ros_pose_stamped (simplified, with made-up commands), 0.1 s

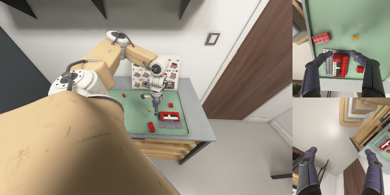R 282 -200 420, 0 0 -100, 0 100 0, 126, tips 0 -74 146, 0 74 147. L 314 367 98, 0 0 -100, 47 88 0, 45, tips 0 31 146, 0 -31 147. Base. Head 58 46. Camera 61 69 613, 37 59 -72, 84 -54 0
right_pose: {position: {x: 0.2819, y: -0.2001, z: 0.4197}, orientation: {x: 0.000, y: -1.000, z: 0.000, w: 0.001}}
right_gripper: {position: 0.1261}
right_thumb: {thumb_x: 0.0000, thumb_y: -0.0744, thumb_z: 0.1461}
right_index: {index_x: 0.0000, index_y: 0.0736, index_z: 0.1467}
left_pose: {position: {x: 0.3136, y: 0.3667, z: 0.0982}, orientation: {x: -0.245, y: -0.970, z: 0.002, w: 0.000}}
left_gripper: {position: 0.0453}
left_thumb: {thumb_x: 0.0000, thumb_y: 0.0312, thumb_z: 0.1462}
left_index: {index_x: 0.0000, index_y: -0.0307, index_z: 0.1466}
base: {forward: 0.0000, left: 0.0000, turn_left: 0.000}
head: {pan: 1.006, tilt: 0.800}

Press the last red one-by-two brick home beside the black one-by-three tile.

right_pose: {position: {x: 0.2818, y: -0.1995, z: 0.4198}, orientation: {x: 0.000, y: -1.000, z: 0.000, w: 0.001}}
left_pose: {position: {x: 0.2983, y: 0.4209, z: 0.0924}, orientation: {x: -0.198, y: -0.980, z: -0.001, w: -0.001}}
left_gripper: {position: 0.0456}
left_thumb: {thumb_x: 0.0000, thumb_y: 0.0314, thumb_z: 0.1462}
left_index: {index_x: 0.0000, index_y: -0.0311, index_z: 0.1465}
